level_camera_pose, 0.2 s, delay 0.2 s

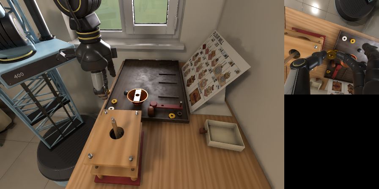R -145 306 380, 0 100 1, -14 -1 99, 24, tips 0 -25 175, 30 94 176, 0 22 178, -30 102 174. Camera 1364, -2 66 75, 100 3 0
R464577345500600501486499599024t500500500i500500500m500500500r500500500

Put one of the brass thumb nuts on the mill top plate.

R465579331500600500473500596009t500510497m500484494r500507495
